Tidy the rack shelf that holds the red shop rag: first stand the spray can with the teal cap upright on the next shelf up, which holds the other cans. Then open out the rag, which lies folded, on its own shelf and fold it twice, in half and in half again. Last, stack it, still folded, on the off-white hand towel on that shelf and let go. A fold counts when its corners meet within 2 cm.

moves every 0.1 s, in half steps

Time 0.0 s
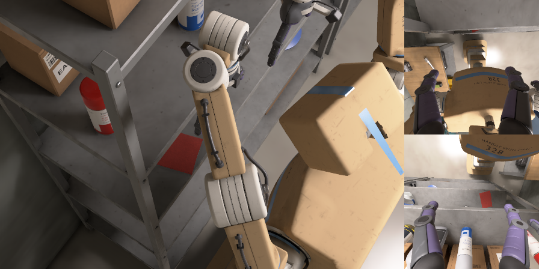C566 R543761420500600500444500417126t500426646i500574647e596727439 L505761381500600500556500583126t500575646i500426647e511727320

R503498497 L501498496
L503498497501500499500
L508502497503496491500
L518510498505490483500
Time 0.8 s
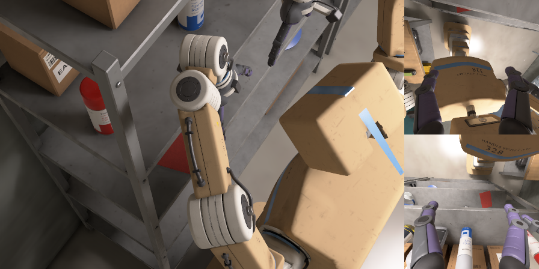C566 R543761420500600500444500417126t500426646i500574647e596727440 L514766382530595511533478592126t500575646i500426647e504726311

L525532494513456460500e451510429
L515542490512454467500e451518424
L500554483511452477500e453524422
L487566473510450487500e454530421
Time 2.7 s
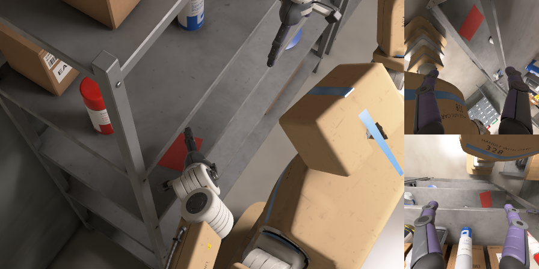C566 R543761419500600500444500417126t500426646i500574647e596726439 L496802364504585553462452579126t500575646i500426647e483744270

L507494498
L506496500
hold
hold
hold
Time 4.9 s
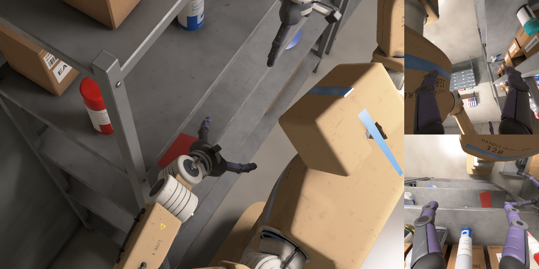C566 R543761420500600500444500417126t500426646i500574647e596726439 L514812380548566558430488570126t500575646i500426647e460770286

L523508528499482449500e473590513
L519506526497480451500e479590508
L513506527496478446500e486594503
L506506525494476445500e492598500
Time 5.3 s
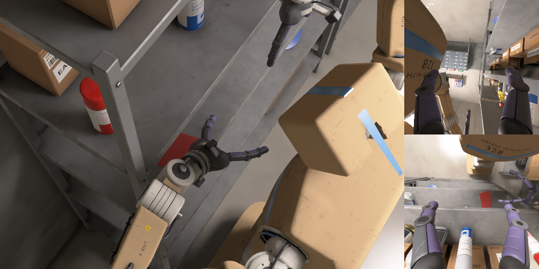C566 R543761420500600500444500417126t500426646i500574647e596727439 L518814387561546565422520559126t500575646i500426647e456789289

L498510523491474445500e501600496
L492512523490472444500e510600487
L485516519489470442500e518596481
L478524518487468441500e526596475
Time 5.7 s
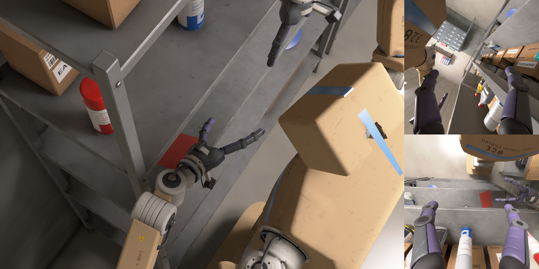C566 R543761420500600500444500417126t500426646i500574647e596726439 L515816392561525575428557540126t500575646i500426647e457810287

L472530515487468444500e533590474
L468534511486468445500e537580469
L465542505483468445500e544574465
L462550500482466447500e550568462
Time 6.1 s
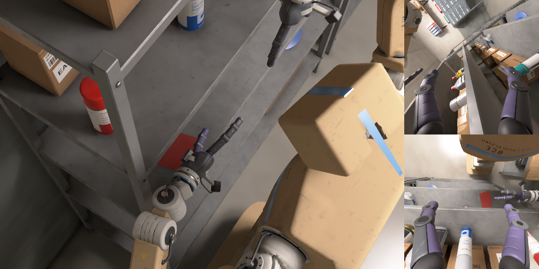C566 R543761419500600500444500417126t500426646i500574647e596726439 L507824395549511586452586516126t500575646i500426647e465828280

L462558494480466451500e551560460
L463562487480466451500e553552459
L464564483480468454500e555544459
L467568477480468457500e555536459
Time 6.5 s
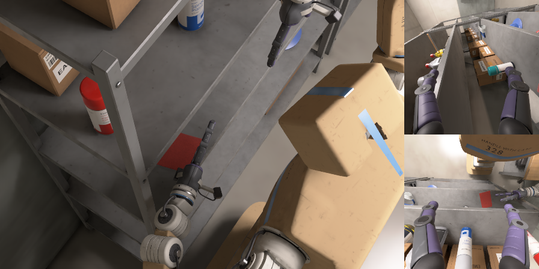C566 R543761419500600500444500417126t500426646i500574647e596727440 L498837393530510595485599494126t500575646i500426647e477839271

L471570472481470459500e554528460
L475570468481472462500e551522463
L478566468481472465500e549516466
L482562467482474469500e543512469
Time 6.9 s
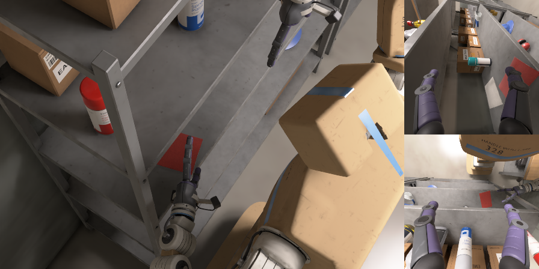C566 R543760419500600500444500417126t500426646i500574647e596726440 L491853386514518597517597480126t500575646i500426647e488843262

L486558465484478474500e542508471
L491552466485480478500e536504474
L495548468487482479500e532502478
L496540472488484483500e526500481
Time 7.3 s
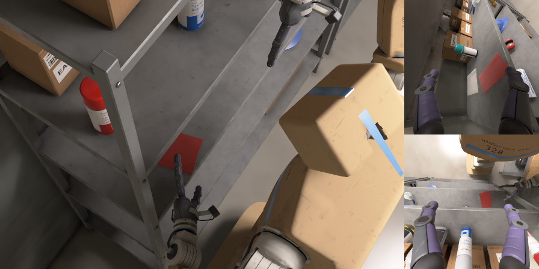C566 R543761419500600500444500417126t500426646i500574647e596727440 L488865379503527596538589474126t500575646i500426647e496844256

L498532476490486485500e522500485
L499522480491490489500e517500488
L502516486494494494500
L503508491497496497500
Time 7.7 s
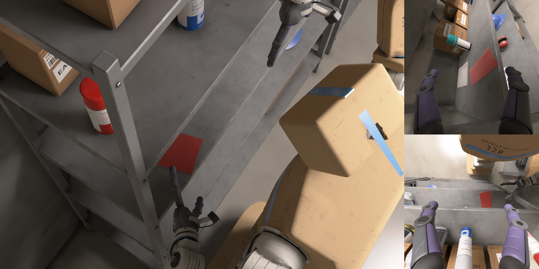C566 R543761419500600500444500417126t500426646i500574647e595727440 L487871374498533594547583472126t500575646i500426647e500844253

L503502497499498499500
hold
hold
hold
R506498500497504500500
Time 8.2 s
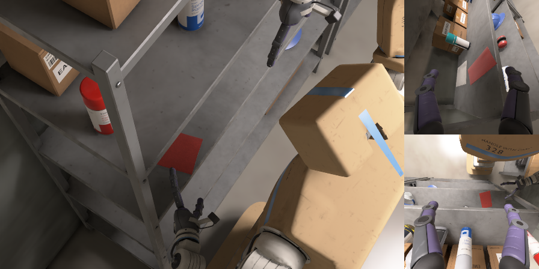C566 R543761419500600500443500418126t500426646i500574647e595727440 L487872373498534594548583472126t500575646i500426647e501844253

R511500500491514497500
R518504501481530493500
R525506499471550489500
R531506499461568483500
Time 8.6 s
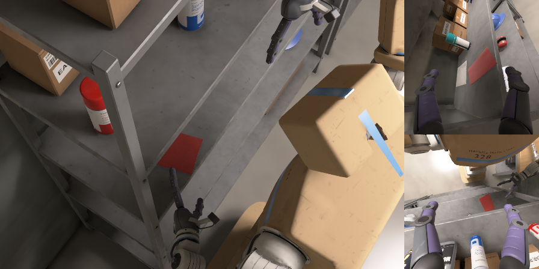C566 R546762418504598483422492438126t500426646i500574647e599728444 L487872373498533594548583472126t500575646i500426647e500844253

R533508501455582474500
R528510502451594465500
R523510505445606453500
R517514511442614442500
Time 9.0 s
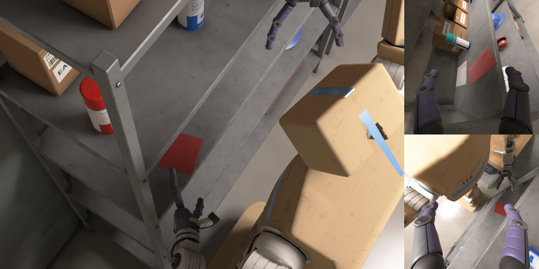C566 R551764418504582443401511509126t500426646i500574647e609736459 L487872373498534594548583472126t500575646i500426647e500844253

R513524518442616431500
R508536524443612421500
R504552528442610412500e570600560
R502566530448600409500e568604548
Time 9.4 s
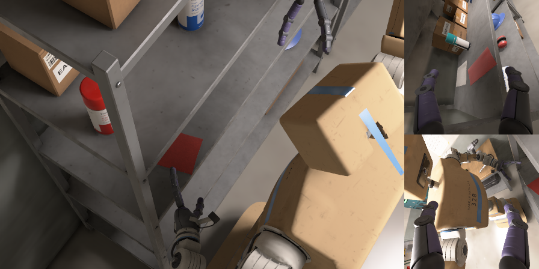C566 R551773423485553417460574554126t500426646i500574647e624756475 L487872374498534594548583472126t500575646i500426647e500844253

R505582530451594404500e563608535
R509594525455586405500e560606521
R515600517462576412500e553600508
R519600509467566419500
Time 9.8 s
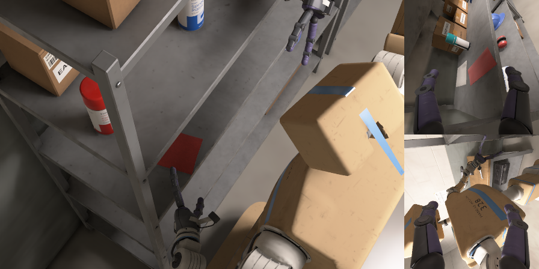C566 R553794428465542416546585523126t500426646i500574647e637780480 L487872374498534594548583471126t500575646i500426647e500844253

R520594502471556429500
R520586499477546437500
R520570497484536449500
R515550495491526463500
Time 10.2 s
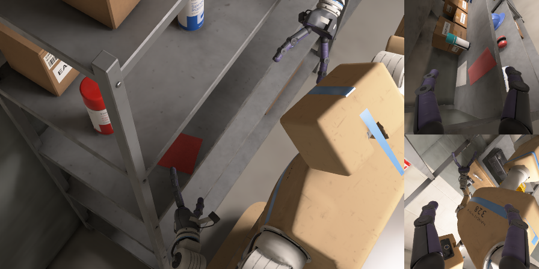C566 R557812429457544422580559489126t500426646i500574647e644796478 L487872374498534594548583472126t500575646i500426647e500844253

R510530495494516478500
R506512497
R503500497
hold
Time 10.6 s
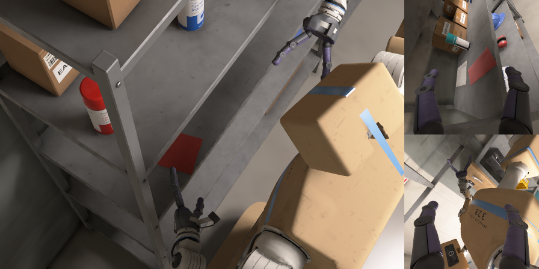C566 R558815429456546423583553484126t500426646i500574647e646799477 L487872374498534594548583472126t500575646i500426647e500844253

hold
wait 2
R503496494
R503494494
hold
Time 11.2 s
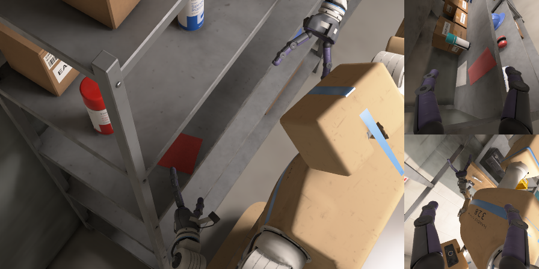C566 R558814428456546423583553484126t500426646i500574647e646799477 L487872374498534594548583472126t500575646i500426647e500844253

hold
R503498497
hold
R500498497500502497500
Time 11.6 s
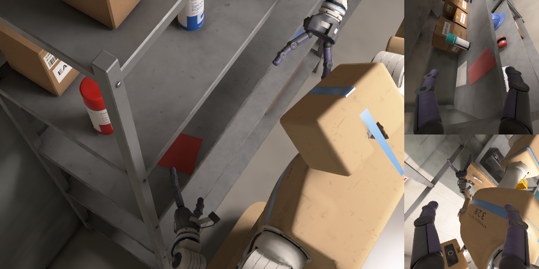C566 R558814428456546423583553484126t500426646i500574647e646799477 L487872374498534594548583472126t500575646i500426647e500844253

R497500500498504493500
R496504502495508490500
R493504502494510489500
R490506502493512485500
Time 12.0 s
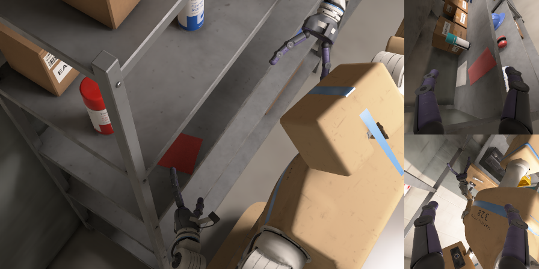C566 R556815429455547424586545477126t500426646i500574647e645798477 L487872374498534594548583472126t500575646i500426647e500844253

R487508502491516480500
R484510502488518478500
R483512503487520476500
R480514503484524474500
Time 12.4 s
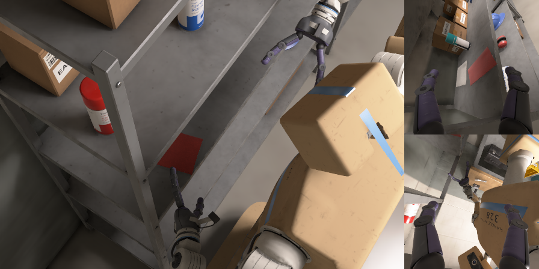C566 R552818430453548426588527462126t500426646i500574647e644795478 L487872374498534594548583472126t500575646i500426647e500844253

R479516502481526471500
R476518499481526468500
R474520498479526467500
R472522495475528465500e481486512
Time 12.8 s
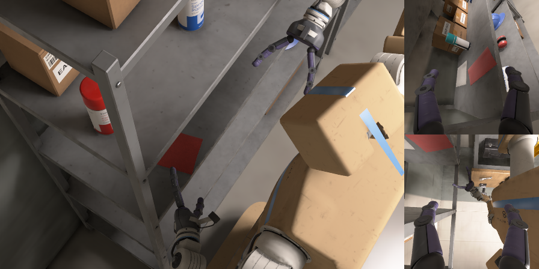C566 R546823430451548427582497443126t500426646i500574647e641791480 L487872374498534594548583472126t500575646i500426647e500844253

R470524491471530464500e476494513
R469524490469530463500e473512513 Le501498501
R469526487465532461500e471518514
R464530483458536457500e468522514
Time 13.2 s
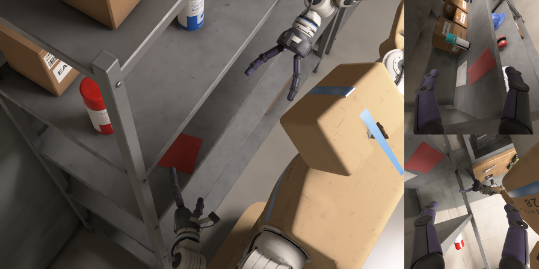C566 R539829428448545427561459432126t500426646i500574647e635792483 L487872374498534594548583472126t500575646i500426647e501844253

R464530480456536459500e471524514
R465528478456534459500e469526509
R467528477452534457500e471534508
R467528477449536458500e476540505
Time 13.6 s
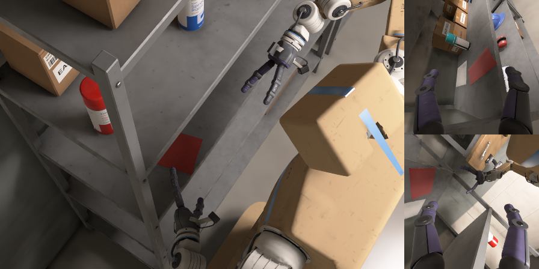C566 R532835424443538427530427439126t500426646i500574647e628798485 L487872374498534594548583472126t500575646i500426647e501844253

R468530475447536458500e479546502
R470528477444536458500e486554498
R471528481439538456500e491562492
R471530487438540458500e495562487
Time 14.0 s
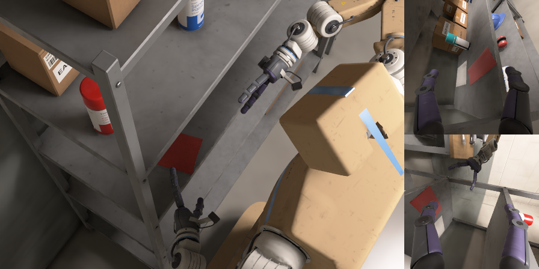C566 R523842420433526430484403479126t500426646i500574647e624810485 L487872374498534594548583472126t500575646i500426647e501844253

R476530491438540458500e501556484
R479532496435540458500e507556481
R482534502435540461500e512558476
R487536507437540462500e518554473
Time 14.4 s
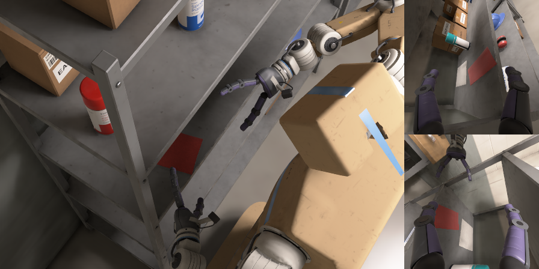C566 R518848420422518440459413527126t500426646i500574647e625822481 L487872374498534594548583472126t500575646i500426647e501844253

R493538513441538463500e522550468
R498540514442538465500e525546468
R502540518444538469500e526540467
R506542520447536472500e527536465
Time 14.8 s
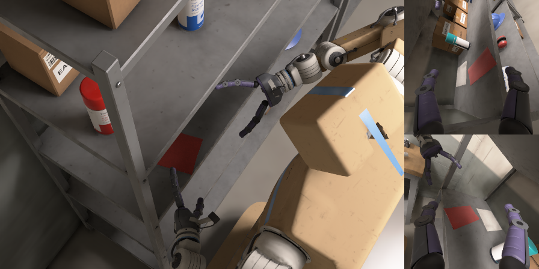C566 R517858425411517458455452575126t500426646i500574647e630831474 L487872374498534594548583472126t500575646i500426647e501844253

R510544521451534473500e527532465
R515544522455534474500e529526467
R516540521461530477500e526520470
R517536519464528480500e525516471
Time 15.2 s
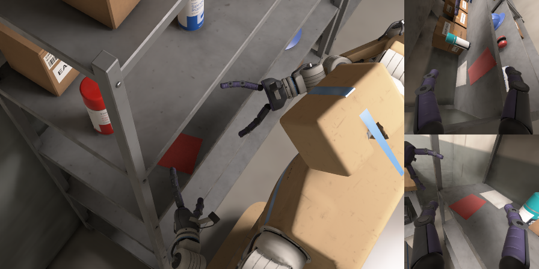C566 R519867429407522471467485593126t500426646i500574647e636837467 L487872374498534594548583472126t500575646i500426647e501844253

R517532517471524484500e521514475
R517528514476522488500e519510480
R514522511481518491500e515508484
R512516508486512492500e512506487
